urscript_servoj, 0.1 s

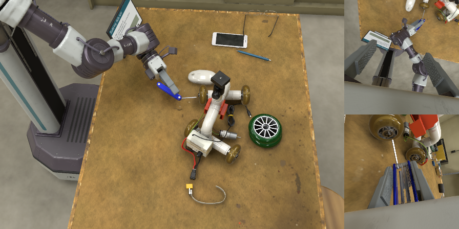R joints 44 11 -82 67 -65 -107 -76, 562 -203 851, 64 -67 -37, 7 -43 90, 36. L joints 146 -15 -140 76 -30 66 -166, 510 -71 1290, 0 0 -100, 0 -100 0, 104. Torso joints 835. Camera 629 -891 1896, -6 50 -86, 100 8 -2
servoj([0.7765, 0.1983, -1.4374, 1.1711, -1.1400, -1.8694, -1.3275]) # right
rq_move(166) # right
servoj([2.5441, -0.2601, -2.4381, 1.3256, -0.5200, 1.1480, -2.9044]) # left
rq_move(0) # left
set_torso([0.835])

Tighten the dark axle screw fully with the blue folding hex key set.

servoj([0.7551, 0.1072, -1.3468, 1.0485, -1.0890, -1.9196, -1.3743]) # right
rq_move(255) # right
